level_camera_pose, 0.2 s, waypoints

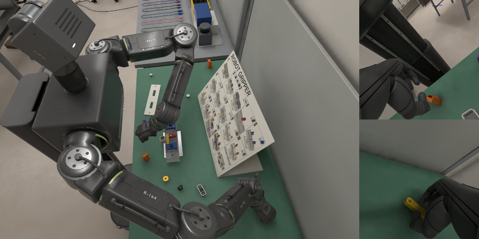R 270 901 146, 0 100 0, 79 0 -62, 2, tips 14 27 90, 15 48 92, 5 37 54, -8 34 48, -18 34 43. L -187 755 426, -4 100 0, 100 4 9, 9, tips 15 -24 90, 15 -54 92, 5 -37 62, -9 -33 56, -18 -33 50. Base. Camera 912, -5 83 56, 100 7 0
R568725287500600500579500438002t500500500i500500500m500500500r500500500l500500500 L453689356496600500600504509009t500500500i500500500m500500500r500500500l500500500 B500500500

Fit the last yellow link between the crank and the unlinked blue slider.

R564711286500600500579500438000t501506498i501494497m500501499r500501499l500500499 L453689356496600500600504509008l500500499
